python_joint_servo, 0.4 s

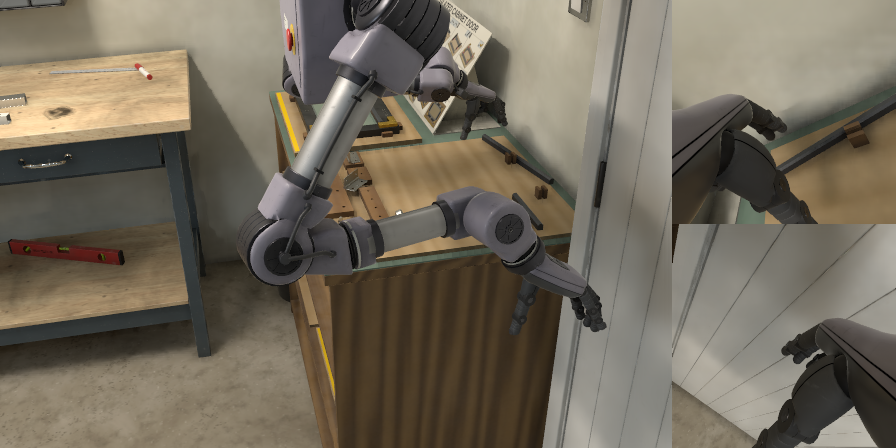R joints -42 14 136 0 -58 8, 257 -318 93, -1 -10 -100, 100 5 -2, 96, tips 15 -12 123, 26 105 124, 5 106 125, -16 106 122, -40 102 103. L joints -18 35 106 9 -46 35, 428 465 78, 13 4 -99, -95 -26 -14, 96, tips 15 10 123, 26 -104 125, 5 -105 125, -11 -40 66, -27 -38 60. Torso joints 598. Base. Camera -215 -1199 843, 13 85 -51, 98 -18 -4
right.servo_j([-0.734, 0.248, 2.375, 0.002, -1.011, 0.145])
right.gripper.move(0.096)
right.move_thumb(0.015, -0.012, 0.123)
right.move_index(0.026, 0.105, 0.124)
right.move_middle(0.005, 0.106, 0.125)
right.move_ring(-0.016, 0.106, 0.122)
right.move_little(-0.040, 0.102, 0.103)
left.servo_j([-0.306, 0.605, 1.842, 0.155, -0.798, 0.610])
left.gripper.move(0.096)
left.move_thumb(0.015, 0.010, 0.123)
left.move_index(0.026, -0.104, 0.125)
left.move_middle(0.005, -0.105, 0.125)
left.move_ring(-0.011, -0.040, 0.066)
left.move_little(-0.027, -0.038, 0.060)
torso.move(0.598)
base.move(0.000, 0.000, 0.000)

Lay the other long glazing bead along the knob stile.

left.servo_j([-0.251, 0.573, 1.811, 0.197, -0.835, 0.532])
left.gripper.move(0.070)
left.move_thumb(0.015, -0.003, 0.124)
left.move_index(0.024, -0.087, 0.126)
left.move_middle(0.005, -0.087, 0.125)
left.move_little(-0.027, -0.037, 0.059)
